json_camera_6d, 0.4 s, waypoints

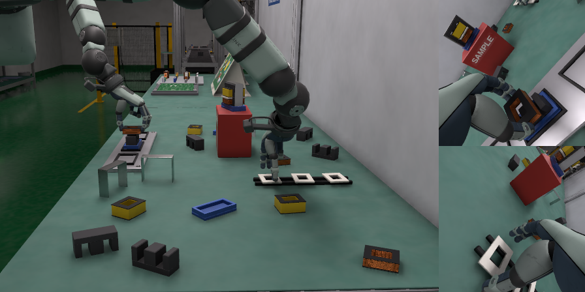R 114 54 1002, 0 97 26, -12 -26 96, 76, tips 13 -5 104, 20 84 105, 5 84 105, -8 34 55. L -239 -52 1242, -1 97 25, -100 0 -4, 44, tips 13 -10 104, 20 -67 105, 6 -67 105, -9 -36 47. Base. Camera 342, 1 -97 -26
{"right": {"position": [0.114, 0.054, 1.002], "rotation": [-0.993, 0.026, -0.113, -0.116, -0.257, 0.960], "gripper": 0.076, "thumb": [0.013, -0.005, 0.104], "index": [0.020, 0.084, 0.105], "middle": [0.005, 0.084, 0.105], "ring": [-0.008, 0.034, 0.055]}, "left": {"position": [-0.239, -0.052, 1.242], "rotation": [0.041, 0.253, -0.967, -0.999, -0.001, -0.043], "gripper": 0.044, "thumb": [0.013, -0.010, 0.104], "index": [0.020, -0.067, 0.105], "middle": [0.006, -0.067, 0.105], "ring": [-0.009, -0.036, 0.047]}, "base": [0.000, 0.000, 0.000]}

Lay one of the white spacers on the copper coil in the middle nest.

{"right": {"position": [0.113, 0.053, 1.002], "rotation": [-0.993, 0.026, -0.114, -0.117, -0.257, 0.959], "gripper": 0.077, "thumb": [0.013, -0.006, 0.104], "index": [0.020, 0.085, 0.105], "middle": [0.005, 0.083, 0.105], "ring": [-0.008, 0.034, 0.055]}, "left": {"position": [-0.239, -0.042, 1.244], "rotation": [0.032, 0.261, -0.965, -0.999, -0.001, -0.033], "gripper": 0.030, "thumb": [0.015, -0.033, 0.100], "index": [0.019, -0.054, 0.103], "middle": [0.005, -0.054, 0.102], "ring": [-0.009, -0.035, 0.048]}, "base": [0.000, 0.000, 0.001]}
